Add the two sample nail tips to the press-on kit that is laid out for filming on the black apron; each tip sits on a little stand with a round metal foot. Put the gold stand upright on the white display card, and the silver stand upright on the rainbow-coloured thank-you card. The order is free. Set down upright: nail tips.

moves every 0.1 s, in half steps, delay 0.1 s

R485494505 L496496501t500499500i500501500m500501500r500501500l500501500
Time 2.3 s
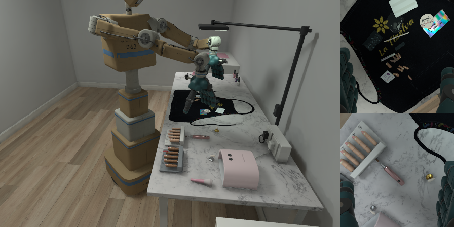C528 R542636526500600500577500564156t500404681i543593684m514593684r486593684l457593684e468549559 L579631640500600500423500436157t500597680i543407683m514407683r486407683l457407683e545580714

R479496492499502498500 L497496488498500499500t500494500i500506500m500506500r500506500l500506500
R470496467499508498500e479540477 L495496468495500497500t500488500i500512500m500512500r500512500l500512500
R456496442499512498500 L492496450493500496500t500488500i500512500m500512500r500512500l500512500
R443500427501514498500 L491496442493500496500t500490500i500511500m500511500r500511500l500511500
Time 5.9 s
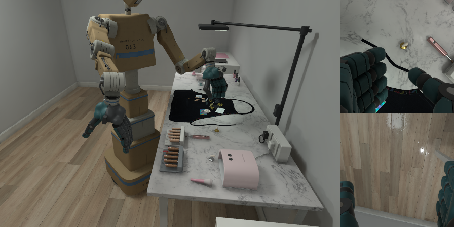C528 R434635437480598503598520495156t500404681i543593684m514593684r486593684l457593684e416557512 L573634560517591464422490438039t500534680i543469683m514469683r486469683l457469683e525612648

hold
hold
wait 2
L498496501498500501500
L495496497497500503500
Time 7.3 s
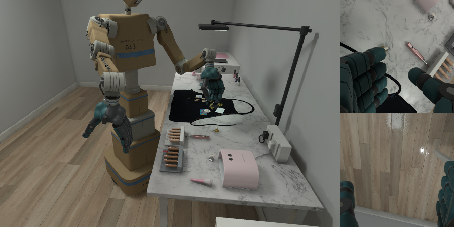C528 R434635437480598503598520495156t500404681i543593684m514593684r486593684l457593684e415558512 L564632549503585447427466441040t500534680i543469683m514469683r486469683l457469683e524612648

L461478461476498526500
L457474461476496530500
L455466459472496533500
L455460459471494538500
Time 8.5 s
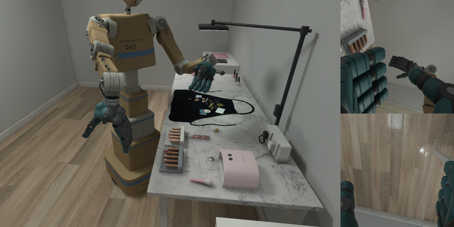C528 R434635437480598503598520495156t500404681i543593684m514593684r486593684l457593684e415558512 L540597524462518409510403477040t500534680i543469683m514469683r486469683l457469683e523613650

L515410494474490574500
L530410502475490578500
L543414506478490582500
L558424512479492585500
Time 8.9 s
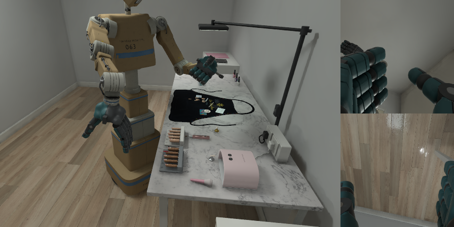C528 R434635437480598503598520495156t500404681i543593684m514593684r486593684l457593684e415558512 L545580523467486407556417492040t500534680i543469683m514469683r486469683l457469683e523614651

L572434516478494590500
L585448521479494592500
L596464522482494593500
L603482524482496595500
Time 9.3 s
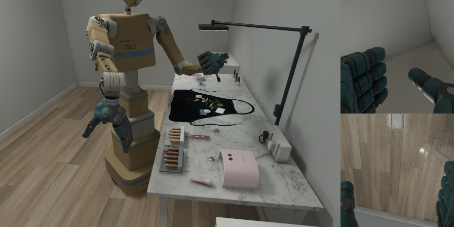C528 R434635437480598503598520495156t500404681i543593684m514593684r486593684l457593684e415558512 L562567526490458410595469503040t500534680i543469683m514469683r486469683l457469683e522615652

L606500527481496597500
L608520528481498599500
L606540527481500599500
L599558525481500599500
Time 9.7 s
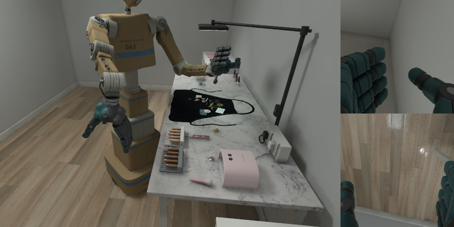C528 R434635437480598503598520495156t500404681i543593684m514593684r486593684l457593684e415558512 L585569531523452415592540503040t500534680i543469683m514469683r486469683l457469683e521615654

L590576522482500601500
L577592519483502599500
L561604517483504599500
L544612514483504599500
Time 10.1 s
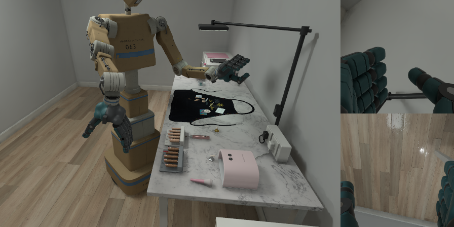C528 R434635437480598503598520495156t500404681i543593684m514593684r486593684l457593684e415558512 L606591535553473420532594490040t500534680i543469683m514469683r486469683l457469683e520617655

L526616511483504599500
L512616505485506596500
L495614497486506594500
L474602476491510590500
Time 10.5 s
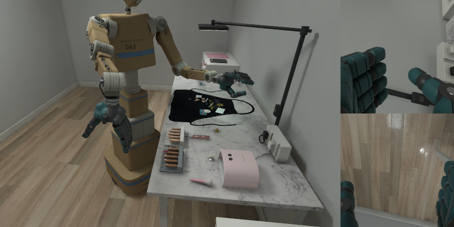C528 R434635437480598503598520495156t500404681i543593684m514593684r486593684l457593684e415558512 L609614535559501419470593479040t500534680i543469683m514469683r486469683l457469683e519617655

L454570445503516574500
L440516411515526545500
L438470397525532515500
L441444400530534495500
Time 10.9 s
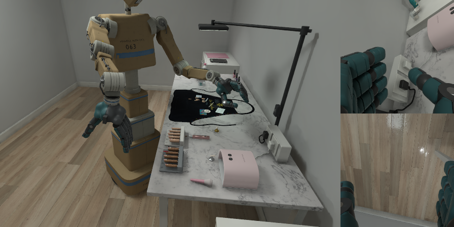C528 R434635437480598503598520495156t500404681i543593684m514593684r486593684l457593684e415558512 L599626521541528413430571489040t500534680i543469683m514469683r486469683l457469683e521614648

L442432411530536487500
L444430423527536484500
R493492519 L443430435525536480500
L444430446523534479500
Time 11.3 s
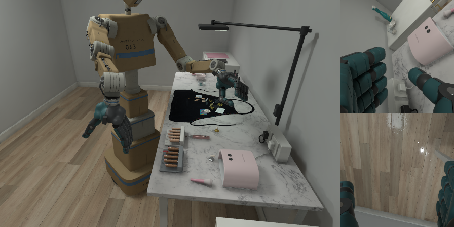C528 R434635437480598503598520495156t500404681i543593684m514593684r486593684l457593684e415559512 L585612500520545413441576526040t500534680i543469683m514469683r486469683l457469683e527598627

L447430455523534479500
L447432463522532481500
L449434469520532482500
L450438477518530482500
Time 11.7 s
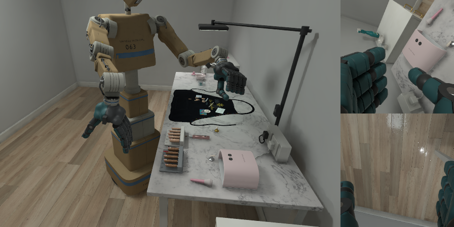C528 R434635437480598503598520495156t500404681i543593684m514593684r486593684l457593684e415559513 L574598490507557418462578550040t500534680i543469683m514469683r486469683l457469683e529585615

L451440483516528483500
L453442489514526483500
L458446492514524485500
L462450497513522486500
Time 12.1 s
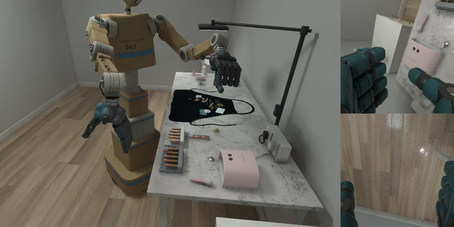C528 R434635437480598503598520495156t500404681i543593684m514593684r486593684l457593684e415559512 L565588487500564423481575563040t500534680i543469683m514469683r486469683l457469683e529577609

L465456500511520488500
L468460503509520489500
L472464504508516491500
L474468505508514491500
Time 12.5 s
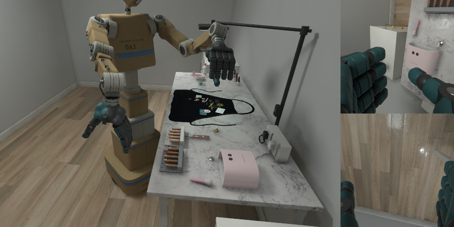C528 R434635437480598503598520495156t500404681i543593684m514593684r486593684l457593684e415559513 L557579486495571430499570571040t500534680i543469683m514469683r486469683l457469683e528566602

L478472504507512494500
L483476505505510494500
L487482506503506497500
R494492521 L492488507501504498500
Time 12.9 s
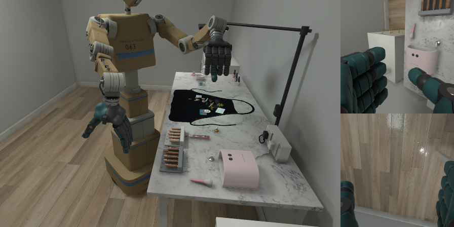C528 R434635437480598503598520495156t500404681i543593684m514593684r486593684l457593684e415559513 L554575486493574433507568573040t500534680i543469683m514469683r486469683l457469683e528562600

L496492507
hold
hold
hold
hold
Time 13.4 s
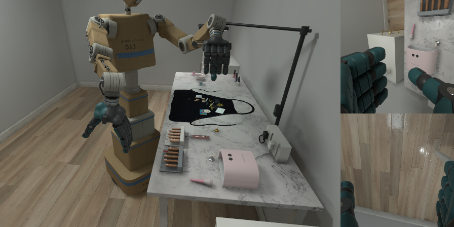C528 R433635437480598503598520495156t500404681i543593684m514593684r486593684l457593684e414561513 L553574486493574433508567574040t500534680i543469683m514469683r486469683l457469683e527561600

R495496518 L497500505
R493504519e510498499 L497506505e498488492
R495512520e506514500 L497514505e500498492
R495520518e508522500 L499522504e500506492
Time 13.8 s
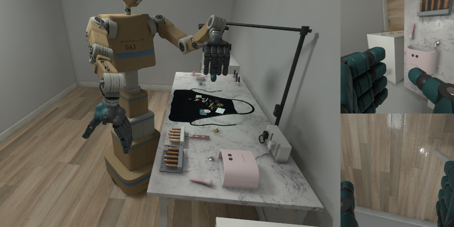C528 R433636437480598503598520495156t500404681i543593684m514593684r486593684l457593684e413562513 L553575486493574433508567574040t500534680i543469683m514469683r486469683l457469683e527562600

R494526516e510522499 L499528504500500500500e500514492
R494532516e512522499 L500536506e500522492
R496538516e516518497 L500542506e498526494
R496540516e518516497 L498544507e498528494
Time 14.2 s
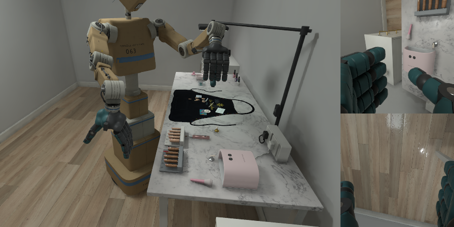C528 R433644438480598503598520496156t500404681i543593684m514593684r486593684l457593684e412571513 L553583486493574434508567574040t500534680i543469683m514469683r486469683l457469683e527568600

R496532514e514520498 L497534505e500522492
R496530514e510528497 L499532504e500522492
R494530514e510532497 L499534504e502524491
R494534514e510532497 L500538506e502526491
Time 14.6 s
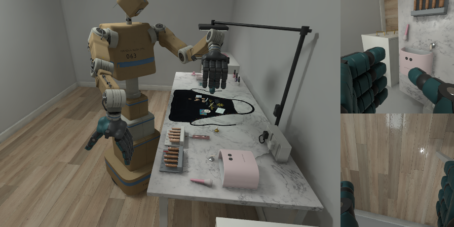C528 R433653438480598503598520496156t500404681i543593684m514593684r486593684l457593684e413579513 L553592486493574434508567574040t500534680i543469683m514469683r486469683l457469683e527577600

R496534514e510530497 L498538507e502526491
R496534516e512526497 L500534506e500524492
R498530513e513524496 L499534504e500522492
R497530511e513524496 L499534504e502524491
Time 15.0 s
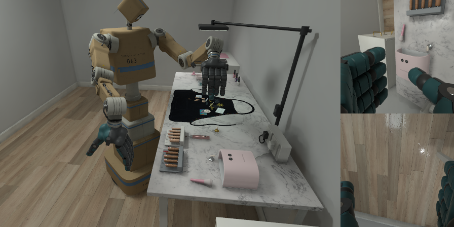C528 R433662438480598503598520495156t500404681i543593684m514593684r486593684l457593684e411593513 L553602486493574434508567574040t500534680i543469683m514469683r486469683l457469683e528589599

R497532511e512526497 L497534505e502526491
R497532511e513526496 L497534505e502526491
R495530512e511528495 L499532504e502524491
R495530510e511526495 L499532504e502524491
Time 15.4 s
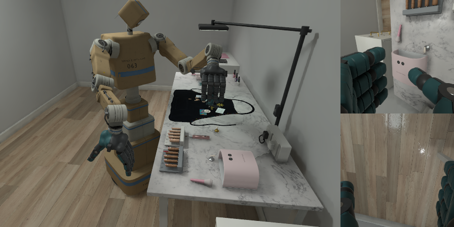C528 R433670438480598503598520496156t500404681i543593684m514593684r486593684l457593684e411600513 L553609486493574434508567574040t500534680i543469683m514469683r486469683l457469683e528596599

R497532509e513526496 L499534504e502526491
R498534509e515526495 L499538504e502528491
R497532509e513528494 L499534504e503528491
R497532509e513528494 L499532504e503528491
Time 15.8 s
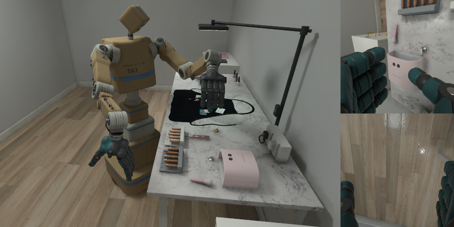C528 R433678438480598503598520496156t500404681i543593684m514593684r486593684l457593684e410610512 L553617486493574434508567574040t500534680i543469683m514469683r486469683l457469683e529604599

R498532509e513528494 L497534505e502528491
R498530509e515526494 L497534505e503528491
R498530507e515526494 L499534504e503528491
R498532507e515528494 L499534504e503528491
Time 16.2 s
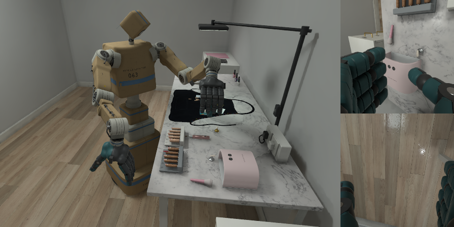C528 R433685438480598503598520496156t500404681i543593684m514593684r486593684l457593684e409620512 L553625486493574434508567574040t500534680i543469683m514469683r486469683l457469683e529614598

R498532507e513530494 L499532504501500502500e503528491
R498532507e513532494 L499534504e503530491
R498534507e513532494 L499536504e503534491
R500534506e513532494 L499536504e503534491
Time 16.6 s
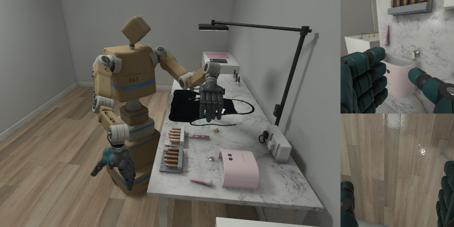C528 R433694439480598503598520495156t500404681i543593684m514593684r486593684l457593684e408630511 L553633486492575434508567574040t500534680i543469683m514469683r486469683l457469683e530622598

R500534506e512532492 L499534504e503534491
R498536507e512534492 L499536504e503536491
R497532505e512534492 L499536504e503536491
R499532504e512534492 L499536504e503536491
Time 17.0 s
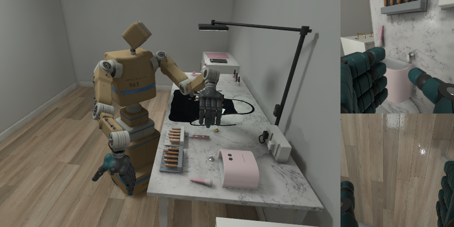C528 R433703439480598503598520496156t500404681i543593684m514593684r486593684l457593684e406643510 L553643486492575434508567574040t500534680i543469683m514469683r486469683l457469683e531635597

R499532504e512534492 L499534504e503536491
R497534505e512536492 L499534504e503536491
R497534505e510536493 L499534502e503536491
R499532504e510536493 L499532502e505536490
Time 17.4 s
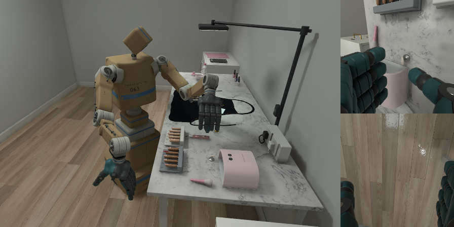C528 R433711439480598503598520495156t500404681i543593684m514593684r486593684l457593684e405654510 L553651486492575434508567574040t500534680i543469683m514469683r486469683l457469683e532645596

R499532504e510538493 L501532504e505538490
R499532504e510540491 L501530504e505538490
R499526504e508538491 L499526504e507536488
R499518504e510530491 L499518502e505528488
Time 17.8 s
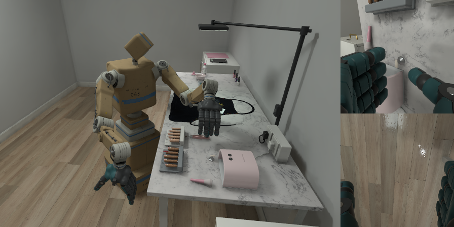C528 R433719439480598503598520496156t500404681i543593684m514593684r486593684l457593684e404664508 L553658486492575434508567574040t500534680i543469683m514469683r486469683l457469683e534654595

R499508502e510516493 L499510504e502516491
L499502504499500498500
L499498504
hold
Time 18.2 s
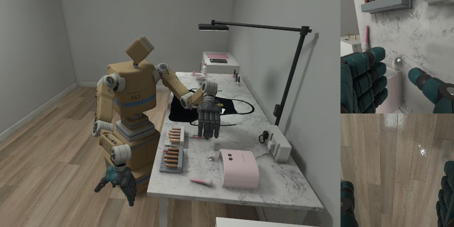C528 R433720438480598503598520495156t500404681i543593684m514593684r486593684l457593684e403667507 L553659486493574434508567574040t500534680i543469683m514469683r486469683l457469683e534657594

L499500502
hold
hold
Lt500484500i500505500m500505500r500505500l500505500
Lt500476493
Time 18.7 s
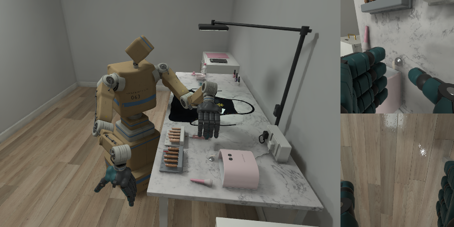C528 R433720438480598503598520496156t500404681i543593684m514593684r486593684l457593684e403667508 L553660486493575434508567574040t500534680i543469683m514469683r486469683l457469683e534657594

Lt500473490
Lt500474488
Lt500475486
Lt500477484
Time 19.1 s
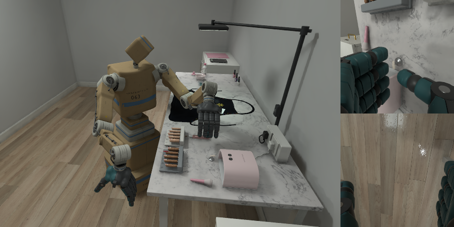C528 R433720438480598503598520496156t500404681i543593684m514593684r486593684l457593684e403667508 L553660486493575434508567574011t500511674i543474683m514474683r486474683l457474683e534657594

Lt500478483
Lt500481484
Lt500483487
Lt500485488
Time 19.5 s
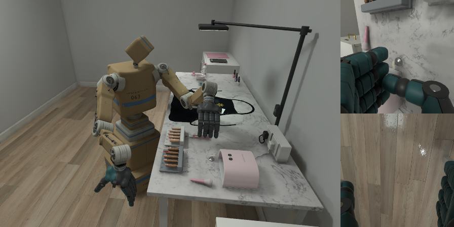C528 R433720438480598503598520496156t500404681i543593684m514593684r486593684l457593684e403667508 L553660486493575434508567574000t500484656i543474683m514474683r486474683l457474683e534657594

Lt500487490
hold
L498498501
L497504482
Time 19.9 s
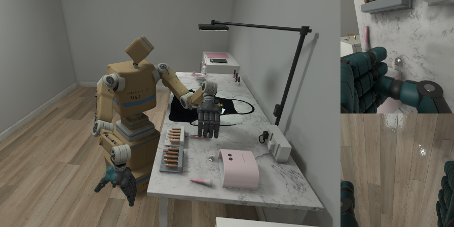C528 R433720438480598503598520496156t500404681i543593684m514593684r486593684l457593684e403667508 L553660486493575434508567574000t500478653i543471684m514471684r486471684l457471684e534657594

L496510459502502499500
L494516445
L493518442502500499500
L495516447502498499500
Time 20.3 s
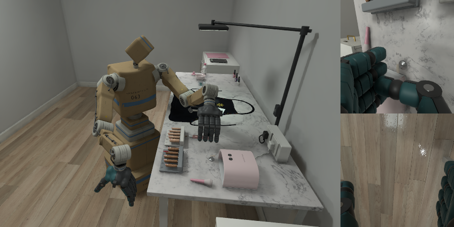C528 R433720438480598503598520496156t500404681i543593684m514593684r486593684l457593684e403667508 L552663476492576435509565575000t500478653i543470684m514470684r486470684l457470684e530649588

L497510461502498499500
L497504482
L498500499
hold
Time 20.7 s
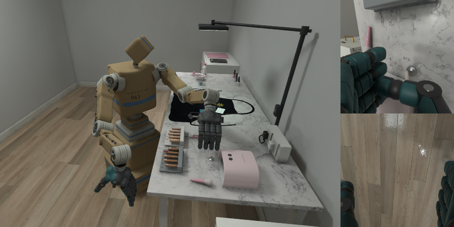C528 R433720438480598503598520496156t500404681i543593684m514593684r486593684l457593684e403667508 L552666469492577437508564577000t500478653i543470684m514470684r486470684l457470684e528641585

hold
L494510502
L493526498500500500500
L493540498
